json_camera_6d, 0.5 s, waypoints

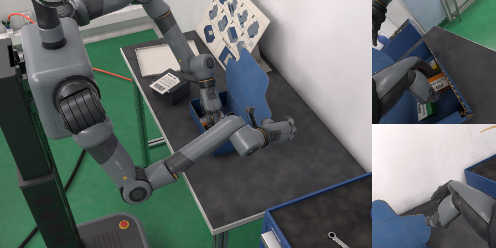R 298 -10 1514, 9 -28 96, 99 7 -7, 46, tips 17 15 123, 26 78 125, 6 78 125, -15 79 121. L 87 -12 1776, 2 71 71, -34 -66 67, 36, tips 17 -18 123, 26 -70 125, 6 -71 124, -14 -43 56. Base. Camera 1271, -2 -71 -70
{"right": {"position": [0.298, -0.010, 1.514], "rotation": [0.047, -0.957, -0.285, 0.995, 0.070, -0.075], "gripper": 0.046, "thumb": [0.017, 0.015, 0.123], "index": [0.026, 0.078, 0.125], "middle": [0.006, 0.078, 0.125], "ring": [-0.015, 0.079, 0.121]}, "left": {"position": [0.087, -0.012, 1.776], "rotation": [-0.941, 0.250, -0.228, -0.338, -0.660, 0.671], "gripper": 0.036, "thumb": [0.017, -0.018, 0.123], "index": [0.026, -0.070, 0.125], "middle": [0.006, -0.071, 0.124], "ring": [-0.014, -0.043, 0.056]}, "base": [0.000, 0.000, 0.000]}

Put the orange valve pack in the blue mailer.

{"right": {"position": [0.298, -0.011, 1.514], "rotation": [0.046, -0.958, -0.284, 0.995, 0.070, -0.075], "gripper": 0.046, "thumb": [0.017, 0.016, 0.123], "index": [0.026, 0.078, 0.125], "middle": [0.006, 0.078, 0.125], "ring": [-0.015, 0.079, 0.121]}, "left": {"position": [0.086, -0.014, 1.773], "rotation": [-0.941, 0.249, -0.230, -0.339, -0.658, 0.672], "gripper": 0.021, "thumb": [0.019, -0.038, 0.120], "index": [0.025, -0.061, 0.123], "middle": [0.006, -0.061, 0.122], "ring": [-0.013, -0.043, 0.056]}, "base": [0.000, 0.000, 0.000]}
